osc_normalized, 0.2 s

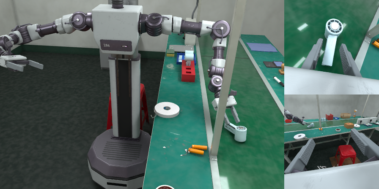R 504 -313 1071, 35 93 -7, 91 -32 27, 104. L 422 643 801, 75 37 -55, 45 -89 1, 47. Camera 1569 339 1562, -87 -11 -48, -13 99 1

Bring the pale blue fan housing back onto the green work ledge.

[0.000, 0.000, 0.000, 0.000, 0.000, 0.000, -1.00, -0.106, -0.050, 0.170, 0.000, 0.000, 0.000, -0.34]
